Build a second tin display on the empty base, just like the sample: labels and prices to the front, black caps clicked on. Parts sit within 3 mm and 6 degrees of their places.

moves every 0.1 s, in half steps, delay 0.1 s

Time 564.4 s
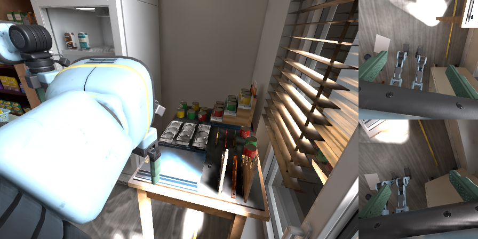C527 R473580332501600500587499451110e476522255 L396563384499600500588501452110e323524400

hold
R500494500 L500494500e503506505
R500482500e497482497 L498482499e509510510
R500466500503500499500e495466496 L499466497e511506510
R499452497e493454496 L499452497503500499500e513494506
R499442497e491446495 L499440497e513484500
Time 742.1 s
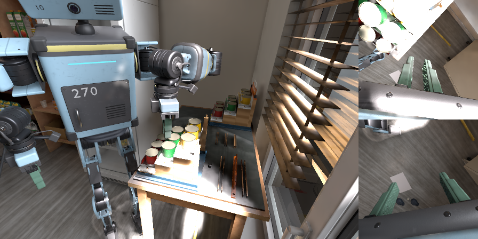C527 R383614356500600500568500427077e307550346 L490576369500600500523500403019e530531434

hold
hold
hold
L532498506500488500500
L568496512500472500500
L599496519500458500500
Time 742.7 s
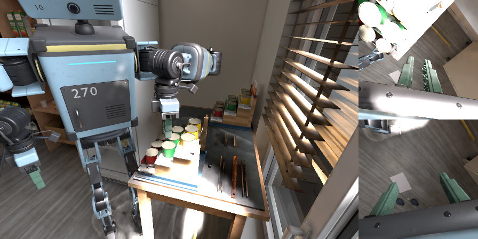C527 R383614355500600500568500427077e307550346 L495576369500600500529500404019e532531438

L619500523500450500500
L627512524500446500500
L625528525500442500500e522508554
L615550522500446500500e517514544
L606570519500452500500e512526534
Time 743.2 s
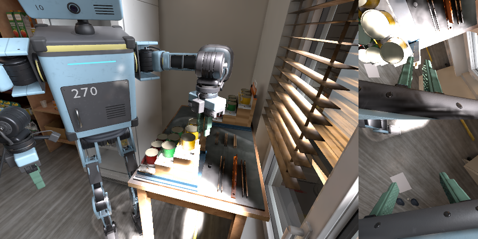C527 R383614356500600500568500427077e307551346 L526580375500600500571500429019e538534452

L596588515500460500500e507534523
L589596513501464498500
L580600512501468498500
L570598511500470500500
L554578508498476499500
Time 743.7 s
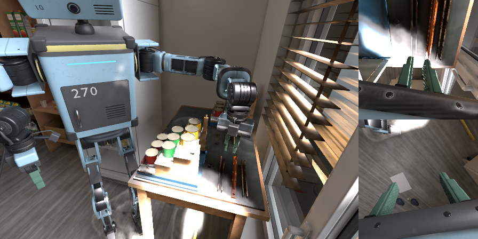C527 R383614356500600500568500427077e307551346 L551604380499600501591501459019e539544455

L539556504499482497500
L518528502
hold
L498500499
L500502500500500500500
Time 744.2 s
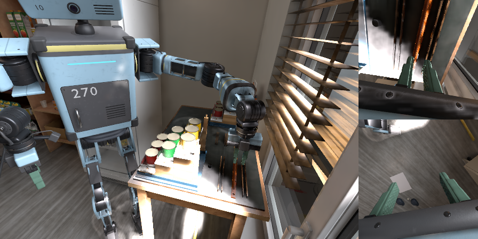C527 R383614356500600500568500427077e307550346 L558614381500600500595500469019e538547454

L500502500
L498504499
L496524499
L496548501
L497560501e494520492
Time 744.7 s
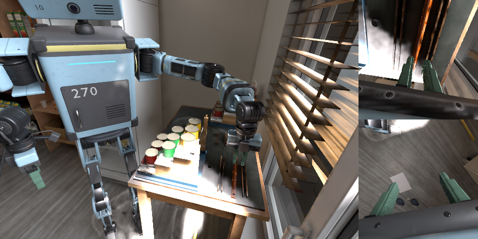C527 R383614356500600500568500427077e307550346 L557618381500600500595500469019e538550454

L500558500e493518489
L500542500
L500526500
L500510500
hold
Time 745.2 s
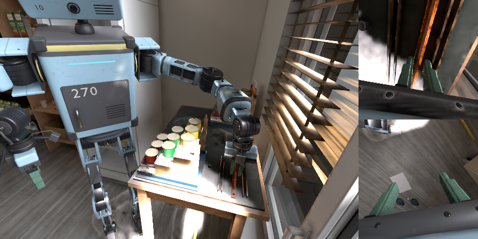C527 R383614356500600500568500427077e307550346 L557629381500600500595500469019e536554452

hold
L500500500500500500482
hold
hold
hold
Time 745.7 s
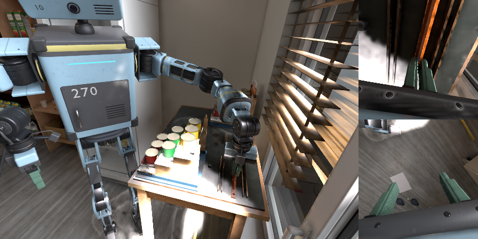C527 R383614356500600500568500427077e307550346 L557629381500600500595500469004e536553452

L500498500
L500486500
L500472500
L500456500
L500448500
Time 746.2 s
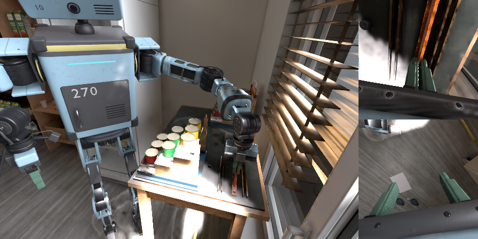C527 R383614356500600500568500427077e307550346 L557624381500600500595500469003e537551453

L500464500
hold
L500500500
hold
hold
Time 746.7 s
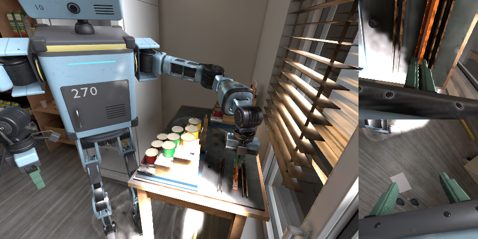C527 R383614356500600500568500427077e307550346 L557619381500600500595500469003e538549454

hold
L496482507500518500500
L490462511501540498500
L486440516499556497500
L483430520500568500500e511466529
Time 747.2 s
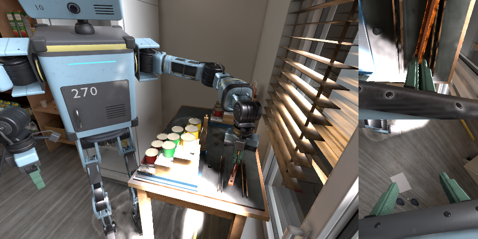C527 R383614356500600500568500427077e307550346 L555612383501600500584499446003e539546458

L483426520502574501500e510464527
L482428515502574501500e506468519
L483432513500574500500e504474518
L485430512500576500500e503474518
L485438514502576501500e502476513
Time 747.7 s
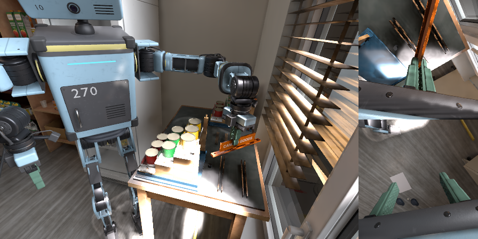C527 R383614356500600500568500427077e307550346 L550591388500600499522499402003e541538464

L483438513502576501500
L483442513501574498500
L482448515500574500500
L481456519500576500500
L478462520500576500500
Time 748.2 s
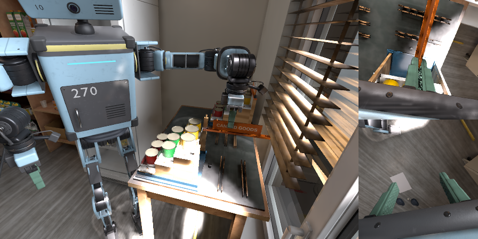C527 R383614356500600500568500427077e307550346 L546578391500600499460500409003e542533468

L475470523502576501500
L471476524502576501500e502488520
L470484526500574500500e502490524
L468488525500574500500e501496522
L468492527500574500500e501500523
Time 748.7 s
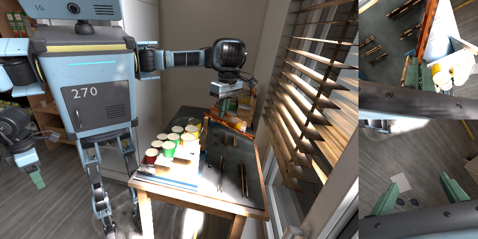C527 R383614356500600500568500427077e307551346 L538572398500600500410500457003e542532473

L466496527498574499500e500500525
L466502527500574500500
L468502525501570498500
L476504521501554498500
L482504515500538500500
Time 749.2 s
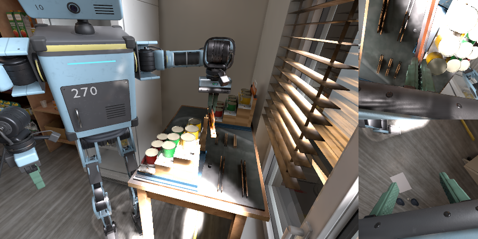C527 R383614356500600500568500427077e307550346 L530572405501600500402501519003e542532479

L491502508500520500500
L497500501500506500500
hold
hold
L491502490502500501500
L480506478504498499500
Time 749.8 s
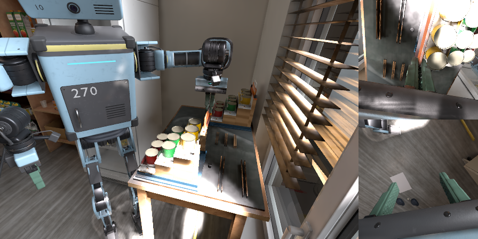C527 R383614356500600500568500427077e307550346 L528572406500600500404500528003e542533479

L477506475504498499500
L482504479
L489506490502500501500
L497508497
L500508500
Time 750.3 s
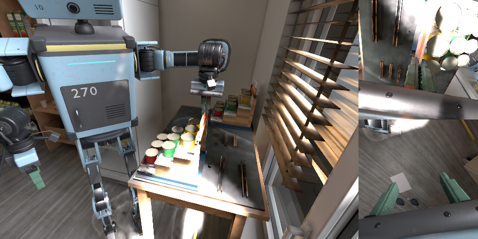C527 R383614356500600500568500427077e307550346 L524574401500600503404500527003e542533473

L500508500
L500512500
L500514500
L499520502
L499524502
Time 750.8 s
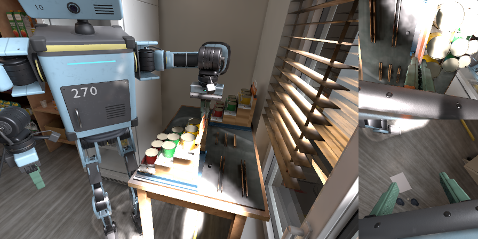C527 R383614356500600500568500427077e307550346 L524577401500600503404500527003e542534473

L500518500
hold
hold
hold
L500504500503500499521
hold
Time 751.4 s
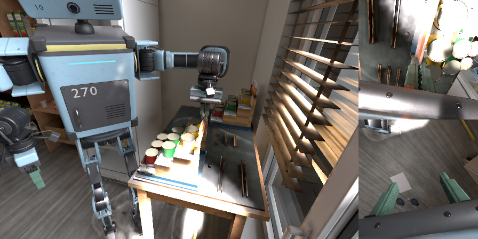C527 R383614356500600500568500427077e307550346 L524580401500600502404500527003e542535474

hold
L500498500500500500500
L500482500e500486500
L499454502
L503442499501506503500
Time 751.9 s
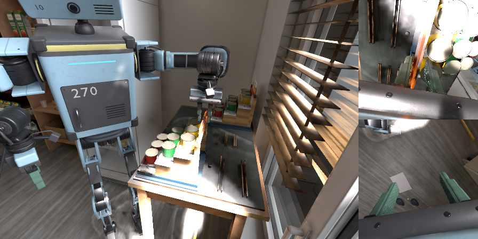C527 R383614356500600500568500427077e307551346 L524578401501600503404500527024e542533473

L504450493501516504500
L510462491502532507500
L515464488504550512500
L521472488503560516500
L524486491501564515500
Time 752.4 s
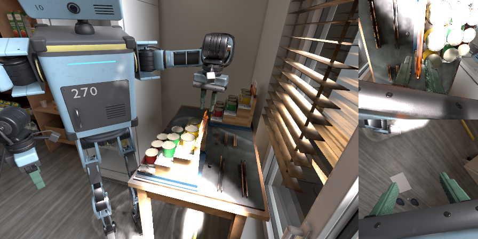C527 R383614356500600500568500427077e307550346 L526566399494600506416492554024e542530469

L526510498499568515500
L529538501496568513500e501512503
L527564501494568513500
L521584501494570513500
L513598498493570515500
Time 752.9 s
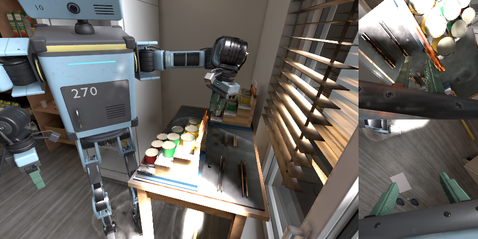C527 R383614356500600500568500427077e307550346 L533574398485598510466485593024e542535468

L508606496490570516500
L501612496490568516500
L499618497492564518500e496540488
L498618499490556516500e494538487
L499614502491548514500e493542489
